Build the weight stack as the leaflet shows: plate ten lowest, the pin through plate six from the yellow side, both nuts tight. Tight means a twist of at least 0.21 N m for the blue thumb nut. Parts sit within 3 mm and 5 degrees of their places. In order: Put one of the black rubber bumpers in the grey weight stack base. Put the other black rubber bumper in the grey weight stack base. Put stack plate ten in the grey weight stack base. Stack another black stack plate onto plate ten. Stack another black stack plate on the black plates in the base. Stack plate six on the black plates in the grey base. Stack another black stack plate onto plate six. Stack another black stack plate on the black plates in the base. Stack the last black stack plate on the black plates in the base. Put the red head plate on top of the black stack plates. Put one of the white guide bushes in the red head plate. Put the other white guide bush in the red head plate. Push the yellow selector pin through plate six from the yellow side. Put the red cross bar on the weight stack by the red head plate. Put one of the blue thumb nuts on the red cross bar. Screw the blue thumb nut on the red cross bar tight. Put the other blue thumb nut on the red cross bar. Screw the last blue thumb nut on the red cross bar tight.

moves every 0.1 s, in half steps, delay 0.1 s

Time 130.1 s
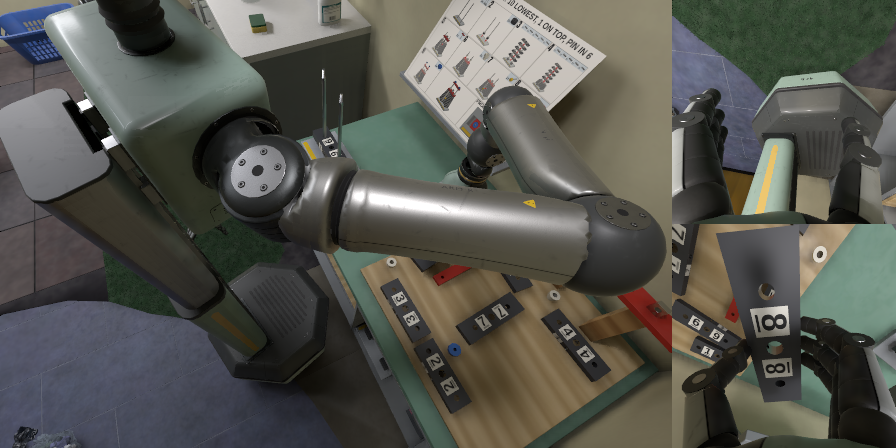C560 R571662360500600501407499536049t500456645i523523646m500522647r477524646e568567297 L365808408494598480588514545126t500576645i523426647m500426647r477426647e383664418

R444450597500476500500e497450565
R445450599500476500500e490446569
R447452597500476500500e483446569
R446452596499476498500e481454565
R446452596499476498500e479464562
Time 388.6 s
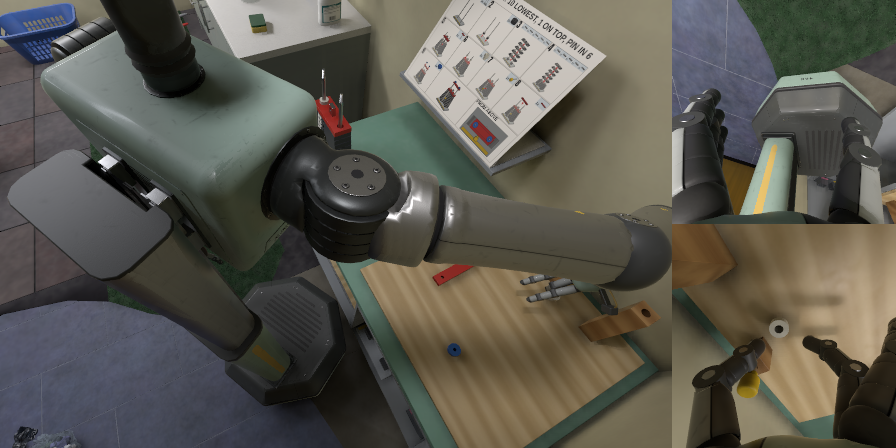C560 R656700320500600501400500494041t500470645i523603629m500528646r477603629e595593300 L369808369500598480573514567126t500576645i523426647m500426647r477426647e382663387

hold
hold
hold
R504508502497506499500
R504516502498514501500
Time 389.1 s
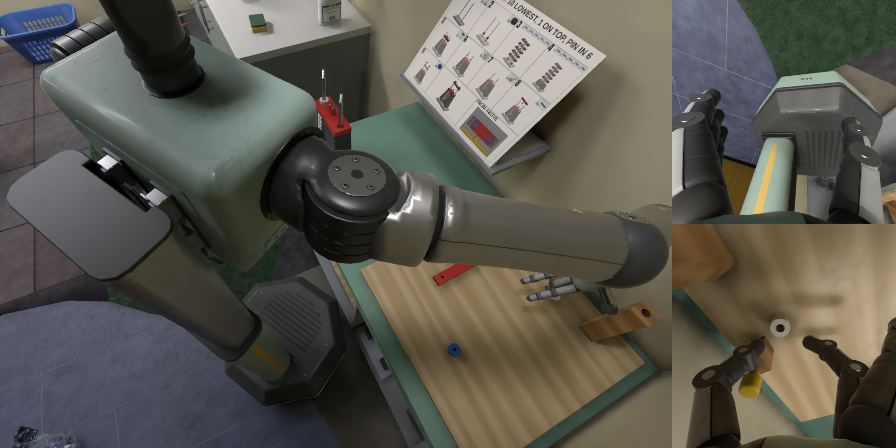C560 R656701320500600500400500495041t500470645i523603629m500528646r477603629e595594301 L369808369500598480573514567126t500576645i523426647m500426647r477426647e382663387

R504528502500520500500
R505536501500522500500
R504536502500516500500
R502532503500508500500
R502522503
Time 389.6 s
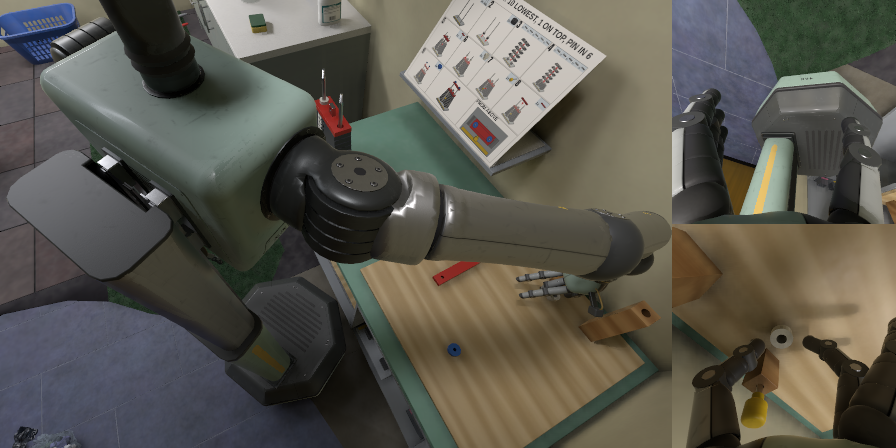C560 R657708320500600500401500510041t500470645i523603629m500528646r477603629e594600305 L369808369500598480573514567126t500576645i523426647m500426647r477426647e382663387

R504514502t500501500m500499500
Rt500505500m500495500
Rt500508500m500492500
Rt500504500m500497500
Rt500504500i500498502m500494499r500498501
